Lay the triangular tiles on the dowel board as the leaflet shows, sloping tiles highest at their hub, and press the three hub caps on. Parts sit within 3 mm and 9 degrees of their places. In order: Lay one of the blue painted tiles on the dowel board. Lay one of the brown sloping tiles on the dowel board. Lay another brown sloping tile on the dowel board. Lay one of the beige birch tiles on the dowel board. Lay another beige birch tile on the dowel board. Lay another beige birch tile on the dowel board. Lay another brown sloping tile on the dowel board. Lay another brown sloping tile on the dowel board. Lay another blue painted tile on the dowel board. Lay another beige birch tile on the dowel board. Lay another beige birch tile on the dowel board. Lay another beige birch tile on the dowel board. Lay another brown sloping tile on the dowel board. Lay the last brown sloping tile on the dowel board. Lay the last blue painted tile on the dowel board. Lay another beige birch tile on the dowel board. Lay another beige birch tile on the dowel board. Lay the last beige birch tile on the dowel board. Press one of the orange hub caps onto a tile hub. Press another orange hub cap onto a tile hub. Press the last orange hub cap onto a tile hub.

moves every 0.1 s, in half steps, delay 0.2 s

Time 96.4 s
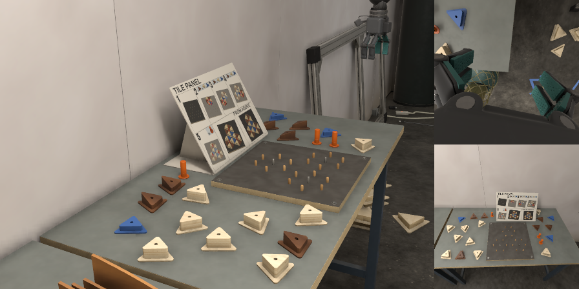C521 R644589717500600501565500576112e761503703

hold
B500500503
B501500510
R498500499 B503500520
B504500530
B505500539
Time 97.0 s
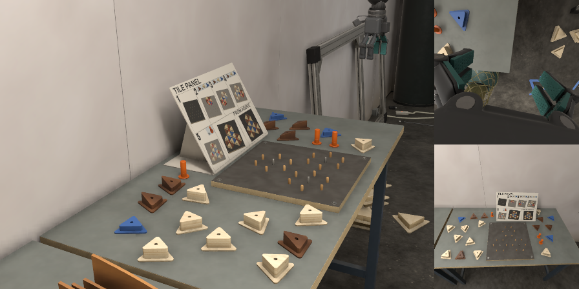C521 R639589714499600501563500578112e756503704

R497500498 B507500547
B508500555
R497500498 B508500563
B509501569
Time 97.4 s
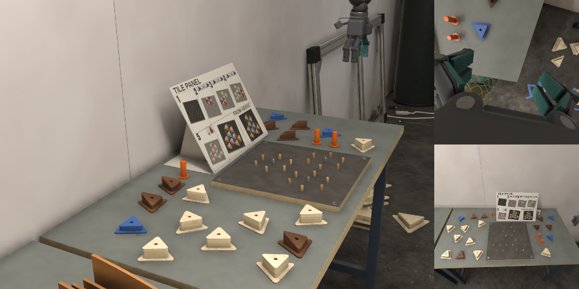C521 R612589698500600500549500587112e732503707

R498498496 B510501573
B510501575
B511501578
B511501579
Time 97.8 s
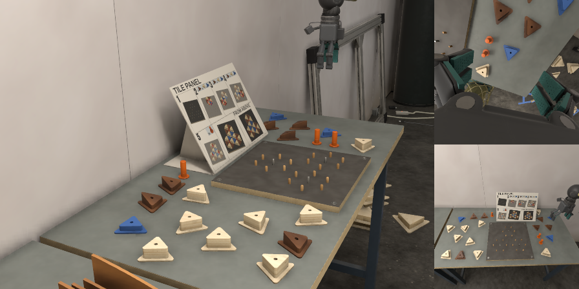C521 R580589667500600500528500596112e696503704

B511501578
B511501577
B510501574
B509501569
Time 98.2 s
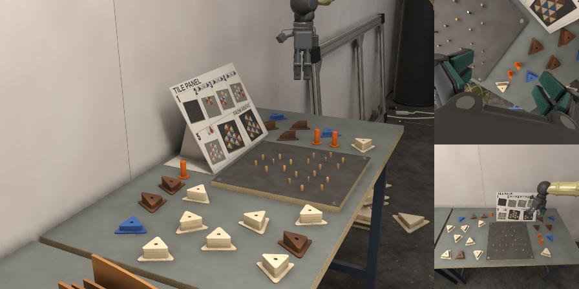C521 R555589629500600500505500600112e659503692

R503498500 B509501564
B508501557
B507501550
B505501542
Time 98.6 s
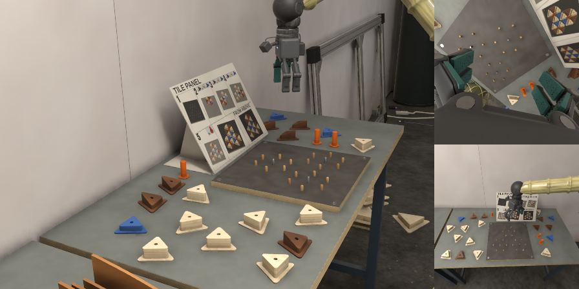C521 R543589599500600500488499599112e631503676

R503498502 B504500533
B503500523
R500500503 B502500513
R500500503
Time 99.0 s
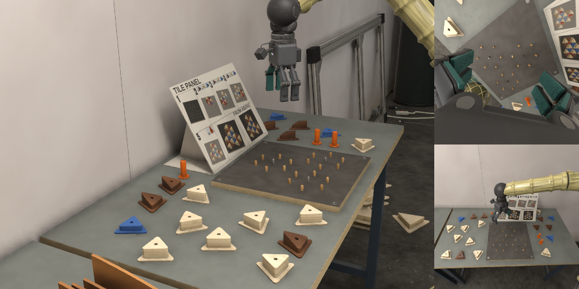C521 R539589580499600500477499597112e618503665

hold
hold
hold
hold
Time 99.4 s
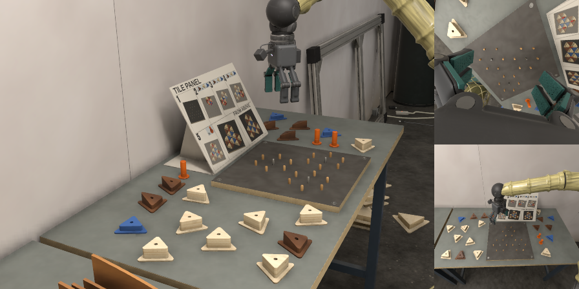C521 R538589579499600500476500597112e617503665

hold
hold
Re496492499
R501502498e493484500
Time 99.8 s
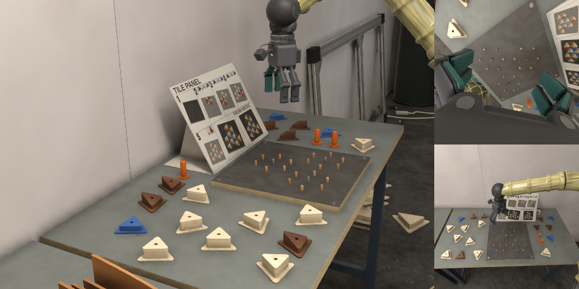C521 R538589579499600500477500597112e617503665

Re493480500
Re491478499
Re490474500
Re488470499
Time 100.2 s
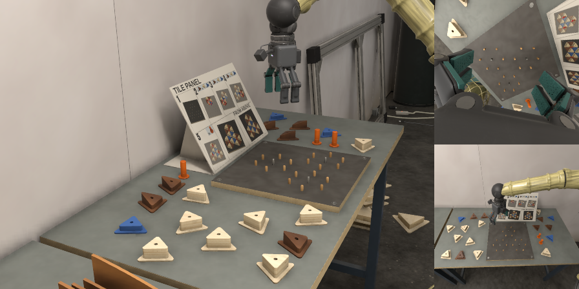C521 R538589579499600500477500597112e616499665

Re487470498
Re487470498
Re487470498
Re487468498
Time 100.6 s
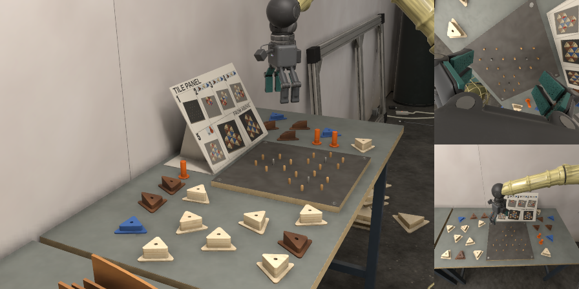C521 R538590578499600500477500597112e613493664

Re488470496
R500498500e490474497
Re491478499
Re491480499
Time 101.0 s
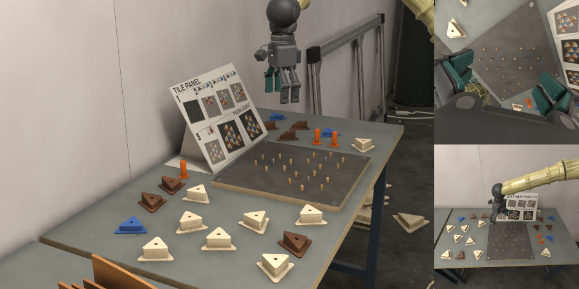C521 R538589579499600500477500597112e610486663

R503498500e494484498
Re496488499
hold
hold
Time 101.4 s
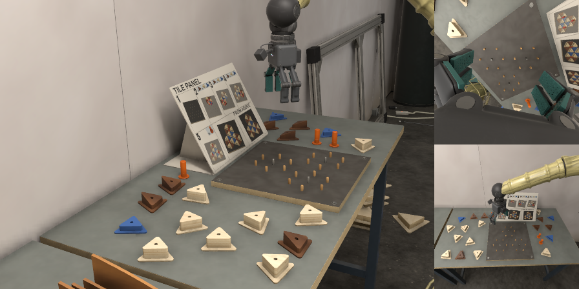C521 R538589579499600500476500597112e609482663

hold
hold
R512496521500500500460
R526494546500500500460
R541492571500500500460
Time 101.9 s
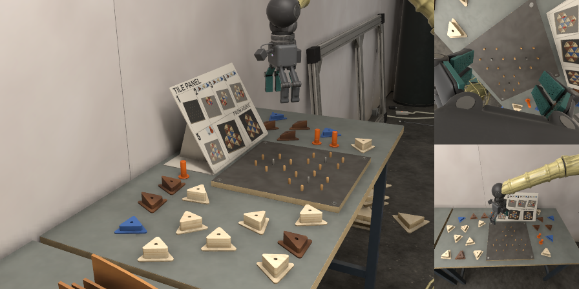C521 R539589579499600500476500597112e610482665

R547494585500502500472e556508584
R551498590e560516592
R551500590e565520588
R551498590501500498500e567522585
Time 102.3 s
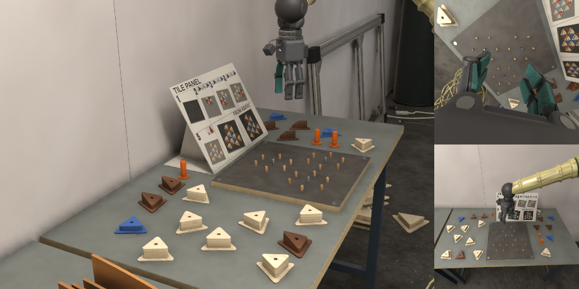C521 R548588596499600500477500597067e622484682

R553498594e572528585
R553498594e576534586
R549500589e573544584
R536498567e550564578
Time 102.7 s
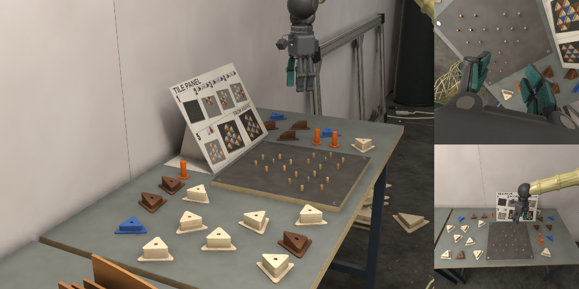C521 R559588616499600499477500597067e638491702

R524498546e523594578
R519500536e507618576
R519500536501502498500e505626570
R521500537e508620557
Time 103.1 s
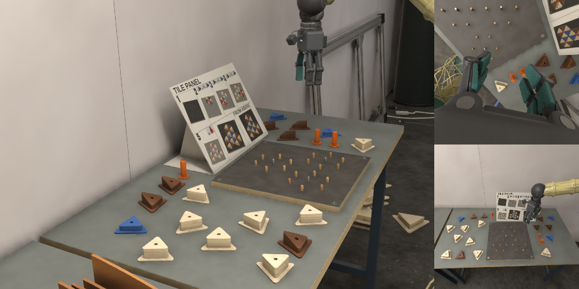C521 R567588631499600499477500597067e646511720

R523500541e510630551
R525498545e514638546
R526500550e518634537
R529500552503502500500e519632528
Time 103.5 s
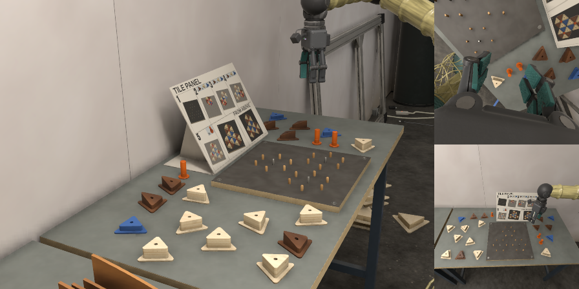C521 R572588639500600499478501598067e649541733

R533500558
R534500563e530630516
R532500559e528600505
R527500549e527568504
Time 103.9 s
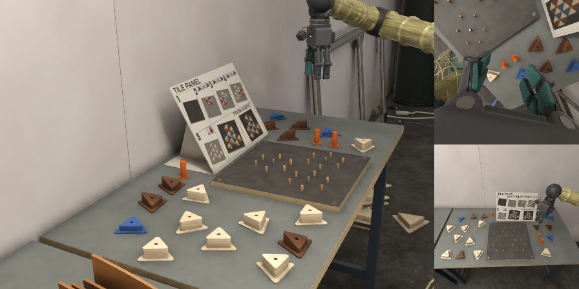C521 R578588651499600499479501598067e654572738

R518498533e520534502
R514500522e518516503
R512498521e519510504
R515500523e525506506
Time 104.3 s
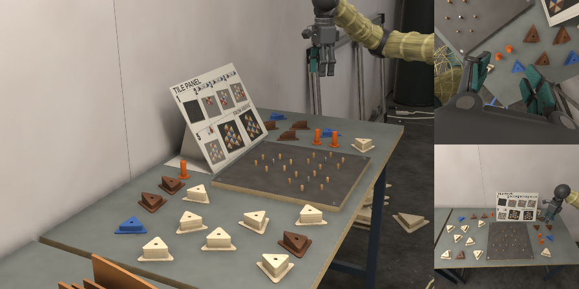C521 R583588661499600499479500598067e660583739

R514500525e531498508
R514498525e530496506
R518508530501502498500e537508507
R524522539e551522507
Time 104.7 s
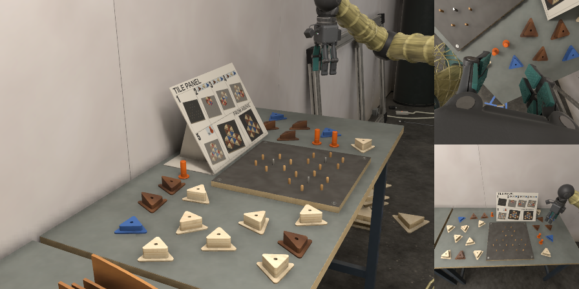C521 R586589667500600500479500598067e666584740

R526526546e560524506
R530542548e567534503
R528566547502502501500e576546500
R524586542
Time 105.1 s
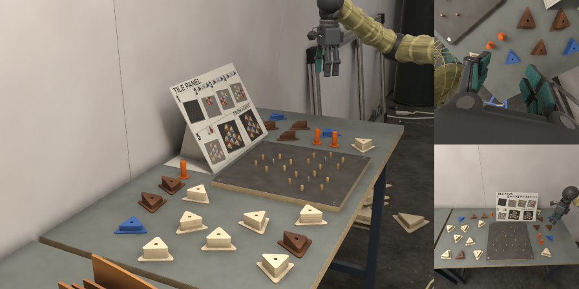C521 R591594675500600500480500598067e679590741

R518596533
R514600522
R510602514
R507598507e543524491
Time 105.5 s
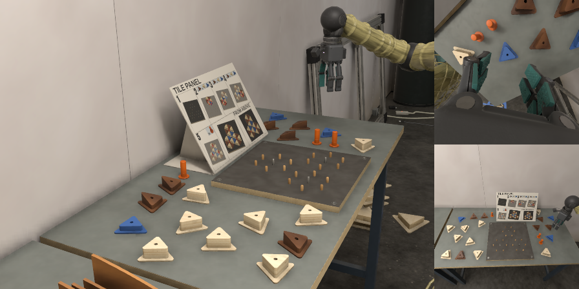C521 R596614684500600500480500598067e695599740

R505590503e533520492
R502576501499502502500e525504496
R501556498e517490500
R501532498
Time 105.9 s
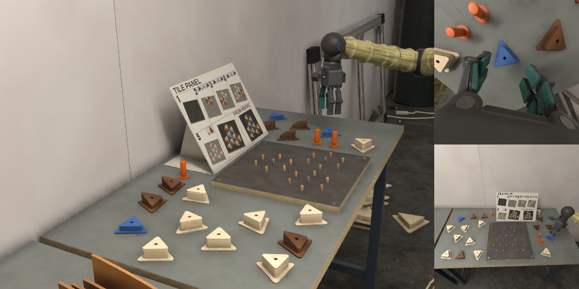C521 R597635686500600500481500598067e703602739

hold
hold
R500498497
hold
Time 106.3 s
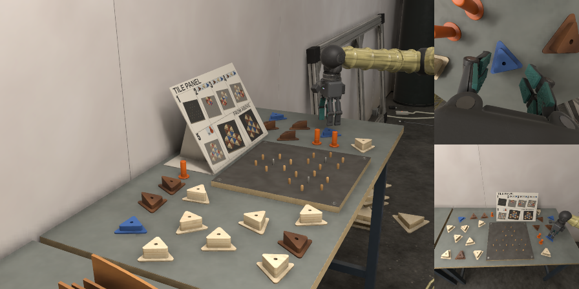C521 R597641686500600500481500598067e704601739

hold
hold
R500498497
hold
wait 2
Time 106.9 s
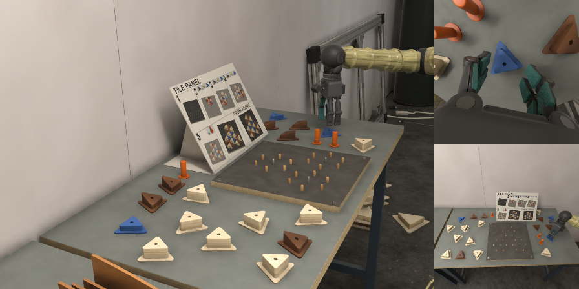C521 R597641685500600500481500598067e704601739

R498518499
R498536499
R500540500
R500532500
R501522498
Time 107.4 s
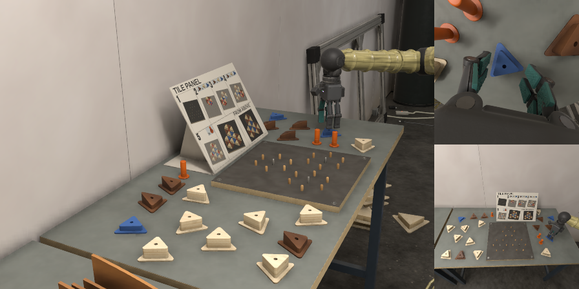C521 R597647685500600500481500598067e704601739

R501512498
R500504500
hold
R500500500500500500468
